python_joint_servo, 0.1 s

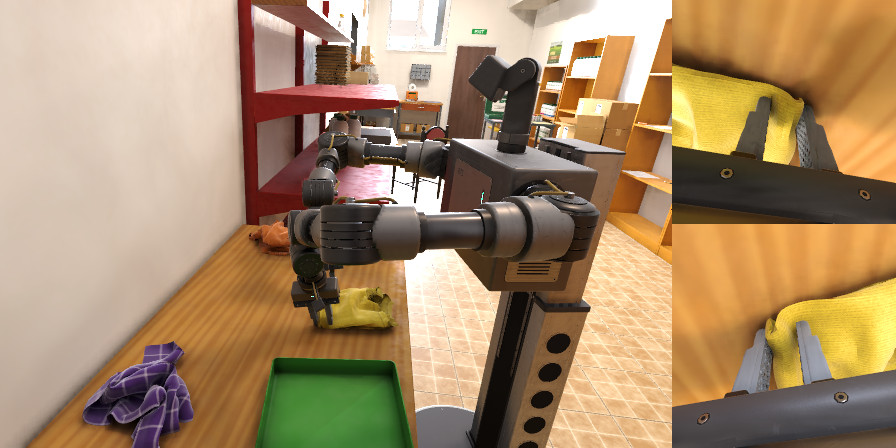R joints 92 23 -110 107 -60 6 90, 452 -106 818, -13 20 -97, -98 10 16, 24. L joints 91 10 -109 91 -62 15 76, 470 28 818, -22 -20 -95, 97 -14 -20, 25. Torso joints 684. Base. Camera 526 892 1414, -8 -93 -36, -100 7 4
right.servo_j([1.612, 0.393, -1.925, 1.860, -1.046, 0.102, 1.573])
right.gripper.move(0.024)
left.servo_j([1.592, 0.167, -1.901, 1.585, -1.075, 0.268, 1.325])
left.gripper.move(0.025)
torso.move(0.684)
base.move(0.000, 0.000, 0.000)

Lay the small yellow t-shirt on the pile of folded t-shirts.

right.servo_j([1.608, 0.392, -1.928, 1.858, -1.044, 0.091, 1.570])
right.gripper.move(0.016)
left.servo_j([1.588, 0.166, -1.902, 1.582, -1.073, 0.266, 1.322])
left.gripper.move(0.015)
